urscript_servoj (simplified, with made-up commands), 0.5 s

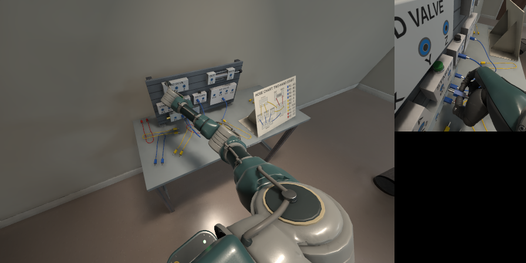R joints 53 25 -36 61 3 -90 120, 723 -333 918, 47 1 -88, -13 -99 -9, 3, tips 18 34 106, 19 59 108, 6 45 62, -10 43 56, -22 42 51. Torso joints 730. Base. Head -33 48. Camera 120 -47 1450, 56 -36 -74, -55 -84 0
servoj([0.9178, 0.4380, -0.6240, 1.0728, 0.0532, -1.5686, 2.0977])
rq_move(247)
set_thumb([0.018, 0.034, 0.106])
set_index([0.019, 0.059, 0.108])
set_middle([0.006, 0.045, 0.062])
set_ring([-0.010, 0.043, 0.056])
set_little([-0.022, 0.042, 0.051])
set_torso([0.730])
set_base([0.000, 0.000, 0.0000])
set_head([-0.5773, 0.8363])

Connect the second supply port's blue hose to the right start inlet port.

servoj([0.9585, 0.4039, -0.6250, 0.9715, 0.0420, -1.5166, 2.0975])
rq_move(255)
set_thumb([0.018, 0.039, 0.103])
set_index([0.020, 0.053, 0.106])
set_ring([-0.011, 0.043, 0.056])
set_base([0.000, 0.000, 0.0003])
